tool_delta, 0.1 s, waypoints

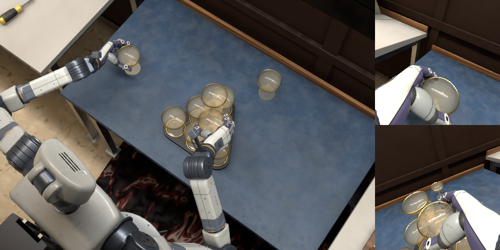R 4 1585 664, -27 61 75, 94 0 34, 83, tips 15 -2 124, 22 98 125, 4 93 125, -13 89 122, -27 92 108. L -303 1706 992, 80 60 3, 4 0 -100, 84, tips 15 4 124, 21 -94 125, 4 -94 125, -13 -95 122, -28 -96 106. Base. Camera 2560, -4 92 38, 100 5 0

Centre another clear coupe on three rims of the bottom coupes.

R500499499499501499505t500497500i500501500m500504500r500504500l500503499 L500500500500500500502t500503500i500494500m500508500r500508500l500506502 B499500500
